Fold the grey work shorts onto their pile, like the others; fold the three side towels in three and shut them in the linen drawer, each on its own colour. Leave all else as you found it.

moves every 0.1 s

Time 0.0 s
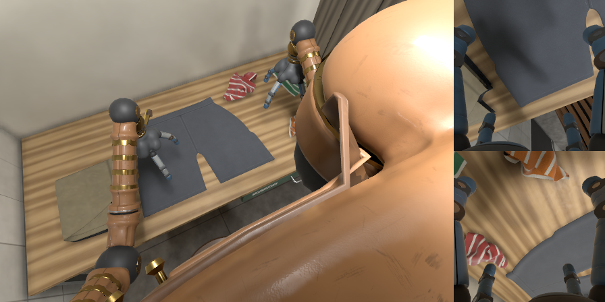C562 R566688424500600500424500435195t500390679i609500679m500609679r391500679e588650327 L429697348500600499576500564195t500610679i610500679m500390679r390500679e432661249 E460561

R500499498 L500499498
B501497501
L500499499 B504488504
R500499500 B508477507
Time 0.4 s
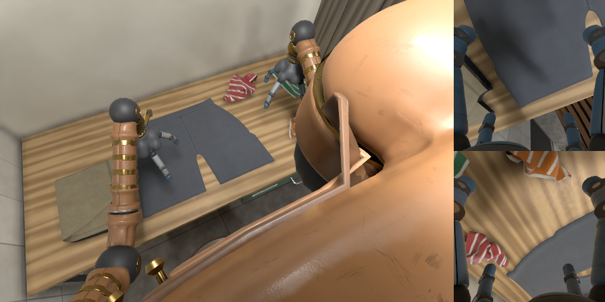C561 R566687425500600500424500435195t500390679i609500679m500609679r391500679e588651328 L430697349500600500576500564195t500610679i610500679m500390679r390500679e433661250 E460561

B511467510
B513460512
B514456514
B515457514
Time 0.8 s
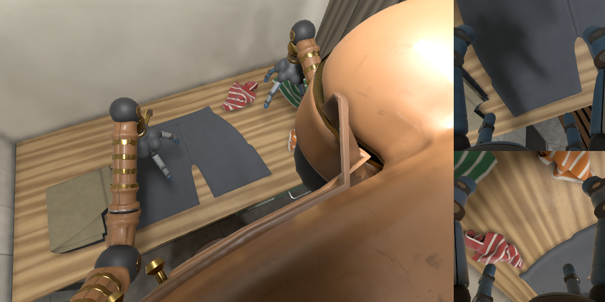C562 R566688424500600500424500435195t500390679i609500679m500609679r391500679e586650324 L429697348500600499576501564195t500610679i610500679m500390679r390500679e431661247 E460561

B514461513
B511467510
B507476508
B504488504
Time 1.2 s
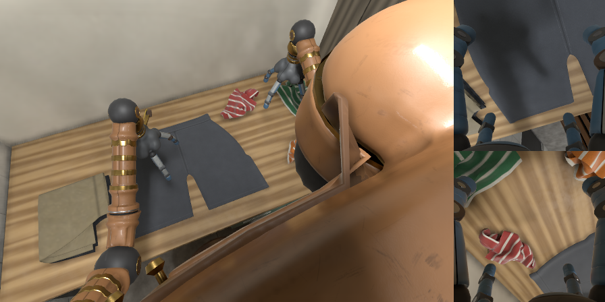C562 R565688423500600500424500435195t500390679i609500679m500609679r391500679e587650325 L428697347500600499576501564195t500610679i610500679m500390679r390500679e431661247 E460561

hold
hold
hold
hold
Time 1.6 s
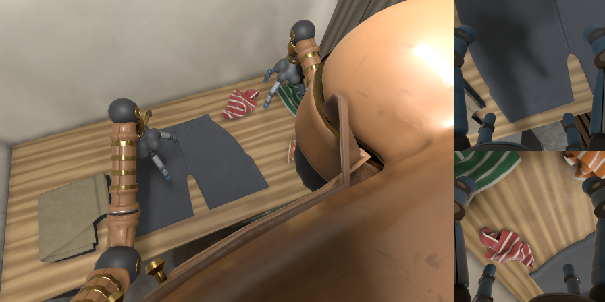C562 R566687424500600500424500435195t500390679i609500679m500609679r391500679e588651328 L429697348500600500576500564195t500610679i610500679m500390679r390500679e433661250 E460561

hold
hold
hold
hold
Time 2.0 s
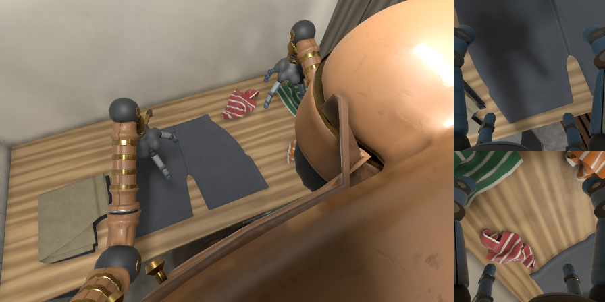C562 R566688424500600500424500435195t500390679i609500679m500609679r391500679e587650327 L429697348500600499577500564195t500610679i610500679m500390679r390500679e432661249 E460561

hold
hold
E509499
E533495
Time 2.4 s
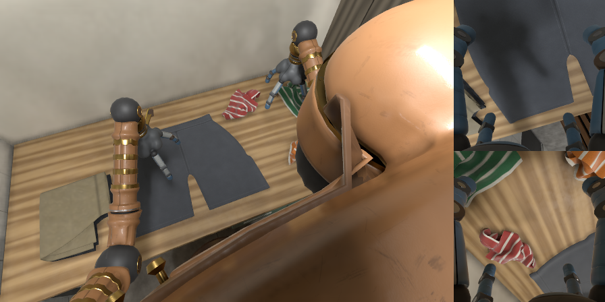C561 R570688423500600500422500437195t500390679i609500679m500609679r391500679e590650325 L432697349500600499578500563195t500610679i610500679m500390679r390500679e433661251 E461561

E563490
E584486
E585485
E564489
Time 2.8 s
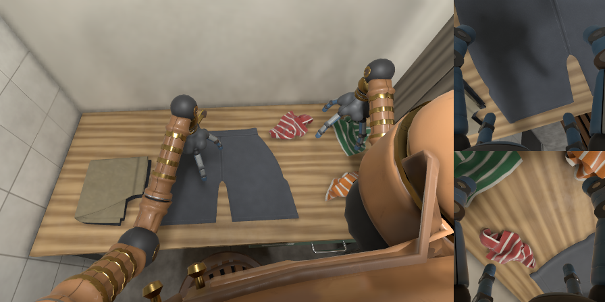C558 R630689388500600500406500466195t500390679i609500679m500609679r391500679e616652290 L475698365500600499594500533195t500610679i610500679m500390679r390500679e443662272 E480558

hold
hold
hold
hold
hold
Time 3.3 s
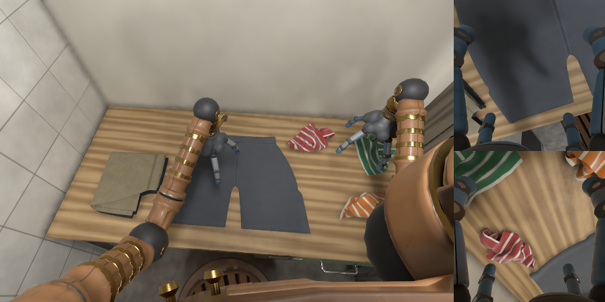C557 R642689377500600500403500474195t500390679i609500679m500609679r391500679e621652280 L486698367500600499597500525195t500610679i610500679m500390679r390500679e447663276 E485557

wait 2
Li503500499r497500499
Li513500495r487500495
Li523500489r477500489
Li529500483r471500483
Li522500484r478500484
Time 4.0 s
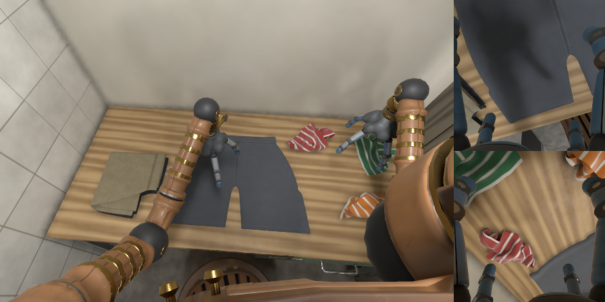C557 R642689377500600500403500474195t500390679i609500679m500609679r391500679e621652280 L486698367500600499597500525195t500610679i633500668m500390679r367500668e447663276 E485557

Li511500491r488500491
Li505500496r495500496
Lr495500496
hold
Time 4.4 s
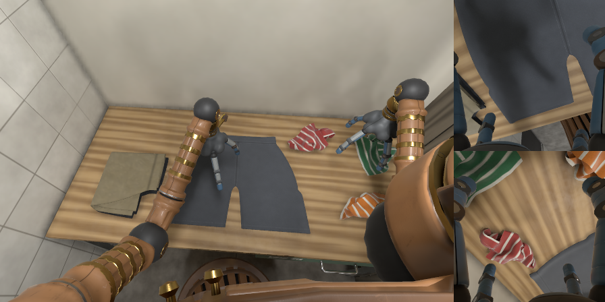C557 R642689377500600500403500474195t500390679i609500679m500609679r391500679e621652280 L486698367500600499597500525195t500610679i642500661m500390679r355500659e447663276 E485557

Ri503500499r497500499 Li505500496
Ri513500494r487500494
Ri523500489r477500489 Li502500498
Ri526500486r474500486
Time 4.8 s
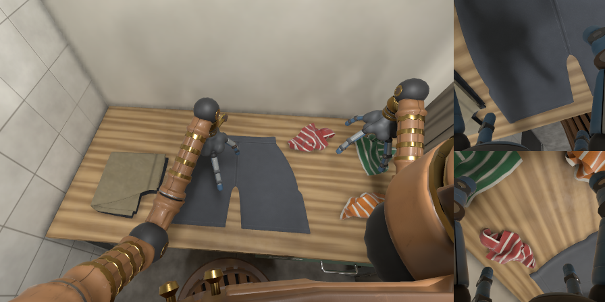C557 R642689377500600500403500474195t500390679i622500674m500609679r378500674e621652280 L486698367500600499597500525195t500610679i646500658m500390679r354500658e447663276 E485557

Ri521500486r479500486
Ri513500490r487500490
Ri505500496r495500496
Ri505500496r495500496
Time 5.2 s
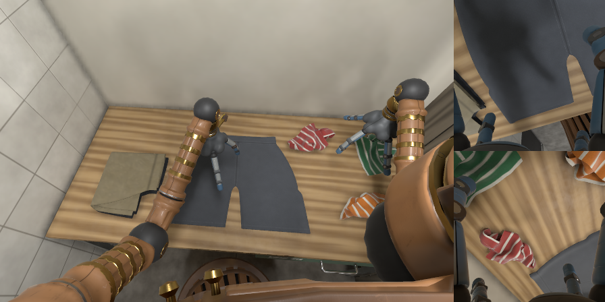C557 R642689377500600500403500474195t500390679i642500661m500609679r358500661e621652280 L486698367500600499597500525195t500610679i646500658m500390679r354500658e447663276 E485557

Ri504500496r496500496 Lt500499500m500501500
R497497500t500506500m500494500 L502498497500503500500t500494500m500506500e493498505
R493495502500501500500t500512500m500489500 L506497493500507500500t500488500m500512500e483497508
R491494503t500511500m500489500 L506497491500509500500t500489500m500512500e482496508
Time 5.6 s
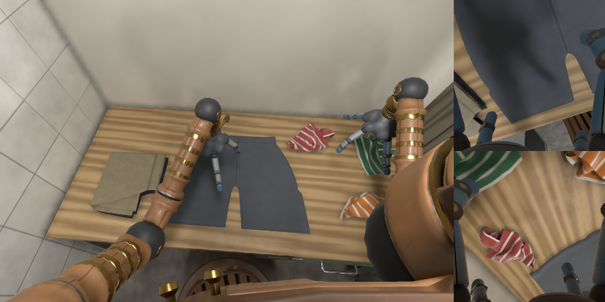C557 R641688378500600500403500475186t500397679i642500661m500603679r358500661e620652281 L488698365499600500598501520186t500603679i646500658m500397679r354500658e443662278 E485557

R491493503t500509500m500489500 L506497490500510500500t500491500m500511500e485496506
R489492504500501500500t500506500m500489500 L510496488500513499500t500494500m500511500e484496508
R487490505500502500500t500505500m500489500e505495507 L513494485500516499500t500495500m500511500e483495510
R486490505500502500500t500505500m500489500e508492506 L514494483499518500500t500495500m500511500e485494510
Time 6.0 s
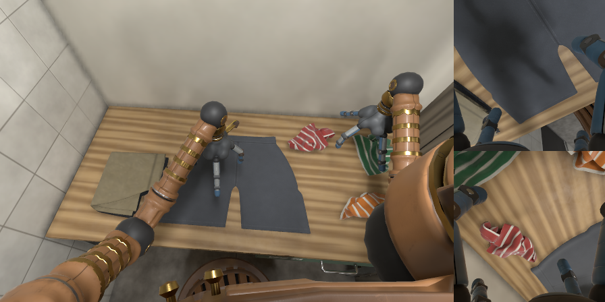C557 R636685380500600500403500477161t500408679i641500662m500589679r359500662e621651283 L493696360499600500600501500160t500592679i646500657m500412679r354500658e436661280 E485557

R485491505t500507500m500489500e508492506 L514495482499518500500t500493500m500511500e489494508
R483492506501501500500t500508500m500489500e506493506 L514496483499518499500t500492500m500511500e492496506
R483492506501502500500t500508500m500489500e505493507 L514497483499518499500t500492500m500511500e495496505
R483493506500502501500t500508500m500489500e504494509 L514496483499518500500t500492500m500512500e496496506
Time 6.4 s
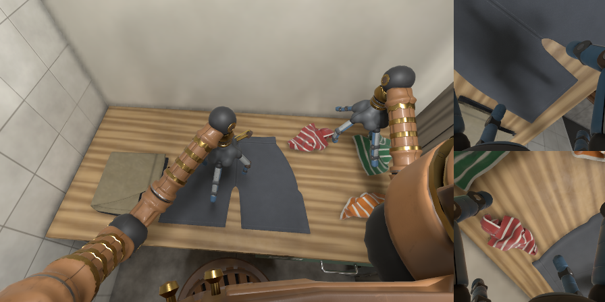C557 R630682383501600500402501479138t500417679i641500662m500575679r359500662e624648285 L499695353499600500596501471138t500583679i646500657m500425679r354500658e432660281 E485557

R484494506500502501500t500508500m500488500e503494510 L515494484500518500500t500492500m500512500e496495509
R484493506t500508500m500488500e503494509 L515494485500519499500t500492500m500512500e497494509
R484493505500501500500t500508500m500488500e503493509 L515495485499519499500t500492500m500512500e500495508
R484494505500502500500t500508500m500488500e502494509 L516496485499518500500t500491500m500512500e503495508
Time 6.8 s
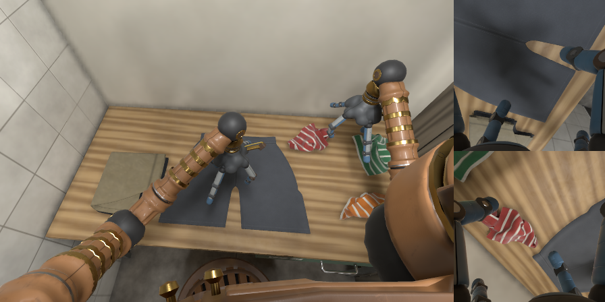C557 R623679386500600500402500482114t500427679i641500662m500561679r359500662e625646288 L506693346499600500583501445113t500572679i646500657m500440679r354500658e431658284 E485557

R483494506t500511500m500487500e504493509 L516497485500518500500t500489500m500513500e503495508
R484494506501501500500t500512500m500487500e508489509 L516497485500518499500t500488500m500513500e501494509
R484495505500502501500t500512500m500487500e511487508 L517497485499518499500t500488500m500513500e496489516
R484495505500502501500t500513500m500487500e511486509 L516497486499518500500t500487500m500513500e491482525
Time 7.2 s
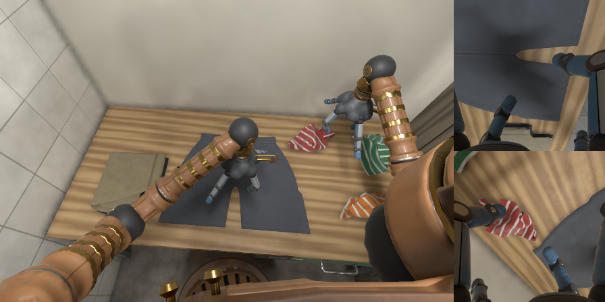C557 R616677389500600500401500485084t500442679i641500662m500545679r359500662e628642292 L514692340499600500564501423083t500558679i646500657m500455679r354500658e430655288 E485557

R483496505t500513499m500488499e509487509 L515497487500518500500t500487500m500507500e490477529
R483497505500502500500t500513499m500493499e509487509 L516497487500518499500t500487500m500506500e491475530
R483497505t500513500m500496500e509486510 L516497486499518499500t500487500m500504500e493472530
R483497506501501501500t500511500e509485510 L515497486499518499500t500497499m500505499e495470531
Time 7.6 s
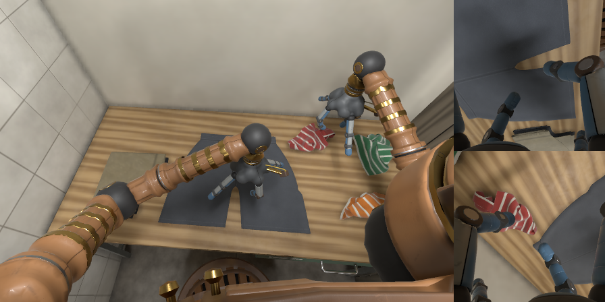C557 R608676392501600500401501487056t500458679i641500662m500535679r359500662e632636295 L522691334499600501540501408057t500541679i646500657m500464679r354500658e426644301 E485557

R484498506501502501500t500503498i504500497m500491497r496500497e509484511 L515497486499518499500t500490496i496500503m500516494r503500503e498468530
R484498506t500501500i505500496m500499500r495500496e508483513 L516497487499518499500t500495500i500500499m500501500r500500499e504475523
R484497507500502501500t500503500m500497499e507482514 L516498488499518499500t500494499i499500501m500506498r501500501e510484515
R484497506t500511497i499500501m500489495r501500501e506483514 L516499488499518499500t500503502i503500498m500493503r498500498
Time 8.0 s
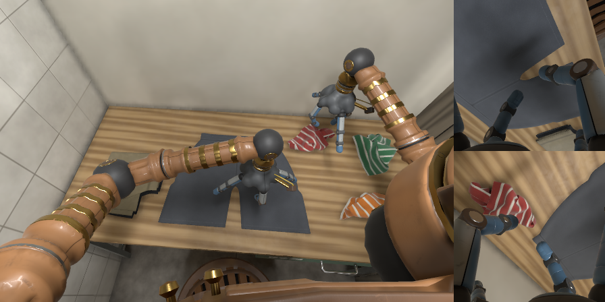C557 R601676396500600500400500490047t500464678i645500659m500531678r355500659e636628300 L529690329499600500512501401042t500533678i645500658m500472677r355500658e427634311 E485557

R484498505500501500500t500500501i501500499m500503501r499500499e505483513 L516499488500518499500t500500501r499500499
R483499505501502500500t500499501e504483514 L516500488500518499500t500500501
R483499506501502501500t500497502e500489514 L516501488500519500500m500497500r497500497
R483500506500502501500i502500498r498500498 L517501489500519500500
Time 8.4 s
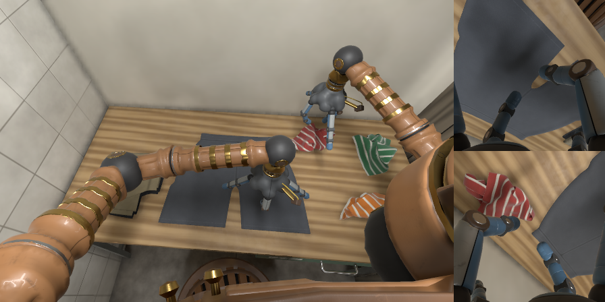C557 R594676399500600500400500493046t500466679i644500659m500532679r356500659e638622305 L536691324499600501483500402047t500534679i647500657m500467679r358500661e433630314 E485557

R482501506500502500500 L518499489500518499500
R482503505500502500500i503500497 L517499488500518499500
R483503505501502500500r497500497 L516499489500518500500
R483504506501502500500 L517499489500518500500
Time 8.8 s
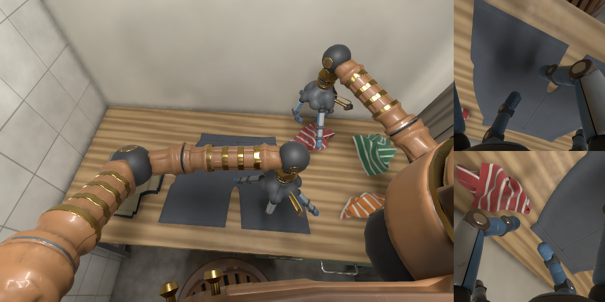C557 R586678402500600500400500496047t500466679i644500660m500533679r356500660e634623310 L544691320499600501455500411048t500534679i646500657m500466679r356500659e441627317 E485557

R484505506 L517500489500518500500e518489506
R484505506500502500500 L516502490500518499500e517489506
R483505506 L516502491500518499500
R482506505501502500500 L516501490500518500500
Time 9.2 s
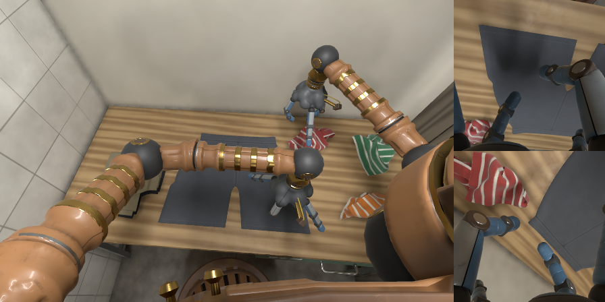C557 R579681406500600499400500499047t500466679i644500660m500533679r357500660e629624315 L552692316500600501432500427048t500534679i646500657m500466679r356500659e448623319 E485557

R482507505501502500500 L516500490500518500500
R483508504500502500500 L516501491500518499500
R483508504500502500500 L516502491500518499500
R483508505 L516502490500518500500
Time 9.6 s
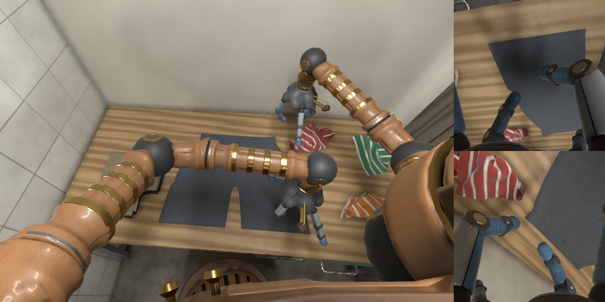C557 R572685408500600500400500502047t500466679i644500660m500533679r357500660e624626319 L560693312500600501414500450048t500534679i646500657m500466679r356500659e456620320 E485557

R482508505501502500500 L516502490500518500500
R483509505 L517502491500518499500
R483509505501502500500 L518502492500518499500
R482510505500502500500e488500511 L517503492500518500500
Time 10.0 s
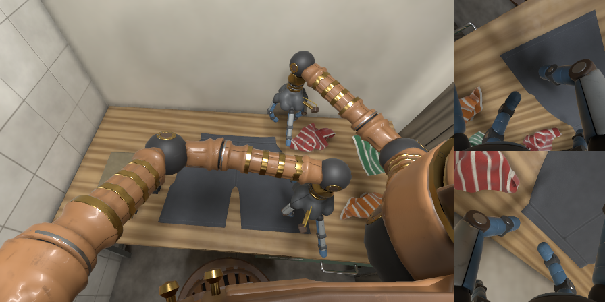C557 R564689411500600500400500505047t500466679i644500660m500533679r357500660e619628322 L568694309500600500403500476048t500534679i646500657m500466679r356500659e465617320 E485557

R481512505500502500500 L516503492500518500500
R482512506 L516503493500518499500
R482512505501502500500 L515503493500518499500
R488508503 L509501494500512499500
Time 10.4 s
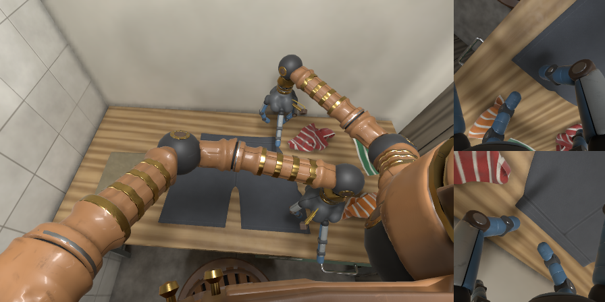C557 R556695414500600499400500508047t500466679i644500660m500533679r357500660e613629327 L575696306500600500400500505048t500534679i646500657m500466679r356500659e473614318 E485557

L503500497
hold
L499499498
hold
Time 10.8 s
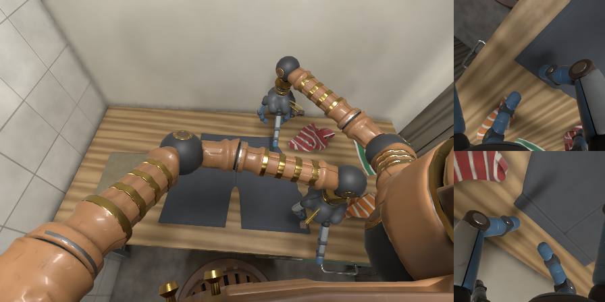C557 R555696415500600500400500509047t500466679i644500660m500533679r357500660e612629327 L576696305500600500400500509048t500534679i646500657m500466679r356500659e474614318 E485557

hold
R499498498
L499499498
R499498498
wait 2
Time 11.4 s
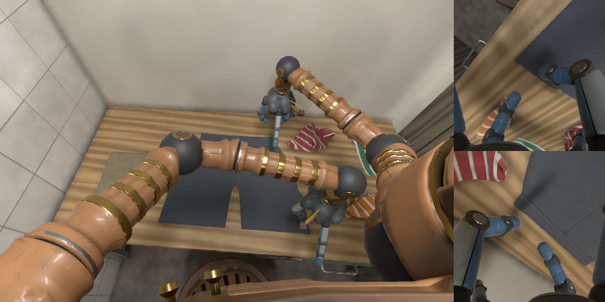C557 R555696415500600500400500509047t500466679i644500660m500533679r357500660e612629327 L576696305500600500400500508048t500534679i646500657m500466679r356500659e473614318 E485557

hold
R499501499e499501502 L499502499e502503500
R499508499e499508502 L499508499e502509500
R499515498e499516502 L499515498e502516500
R499521498e498520501 L499521499e502521499
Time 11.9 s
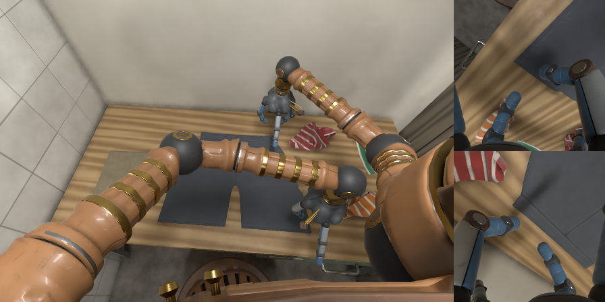C557 R555696415500600500400500509047t500466679i644500660m500533679r357500660e612629327 L576696305500600500400500508048t500534679i646500657m500466679r356500659e474614318 E485557

R500524499e498521501 L499524499e502522498
R499522499e498520501 L499523499501500500500e502522498
R499519499e498519502 L499520498e502520499
R499517498e499519502 L499517498e501519500
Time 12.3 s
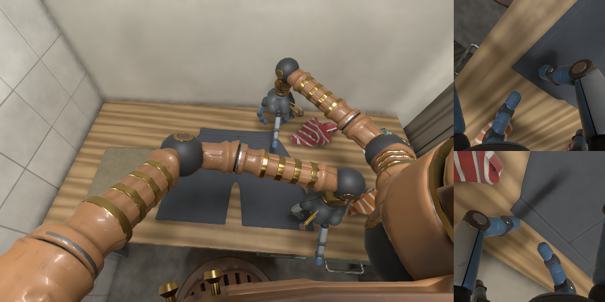C557 R555697415500600500400500509047t500466679i644500660m500533679r357500660e612629327 L576698305500600500400500508048t500534679i646500657m500466679r356500659e474615318 E485557

R500518498e499520501 L499518499e501520500
R500519499e499520501 L499519500e501520500
R499519499e499519502 L500519499e502520500
R499519499e499520502 L500519499e502520500
